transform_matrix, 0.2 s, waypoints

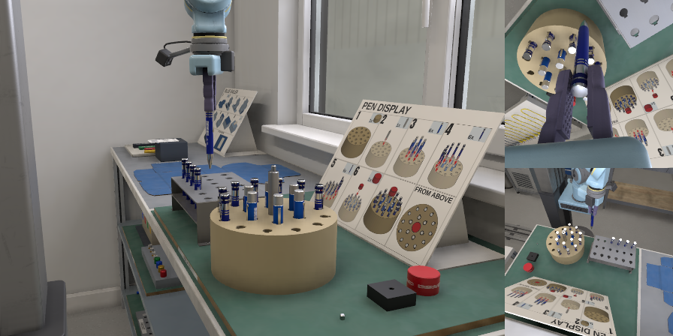R 231 -409 289, 0 -1 -100, 90 -44 1, 14. Camera -627 -163 350, 92 -35 -20, -36 -93 0
matrix: 0.442 0.897 0.004 0.231 0.897 -0.442 -0.005 -0.409 -0.003 0.006 -1.000 0.289; gripper: 0.014

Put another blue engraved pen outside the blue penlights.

matrix: 0.623 0.782 -0.002 0.207 0.782 -0.623 0.002 -0.409 0.000 -0.003 -1.000 0.289; gripper: 0.009
